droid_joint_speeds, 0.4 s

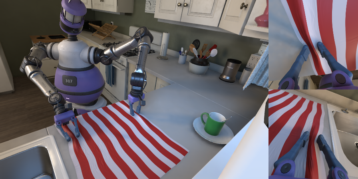R joints 90 -23 -121 41 46 -12 -107, 647 275 933, 62 67 -40, 73 -68 0, 25. L joints -18 127 -11 101 125 -56 47, 402 533 931, 0 1 -100, 71 -71 -1, 25. Torso joints 189. Camera 1100 587 1471, -87 -9 -49, -14 99 7

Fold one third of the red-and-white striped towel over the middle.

[-0.05, -0.02, 0.11, -0.02, -0.03, -0.06, -0.10, 0.90, -0.05, 0.01, 0.06, -0.01, 0.01, 0.00, 0.02, 0.91, -0.001]
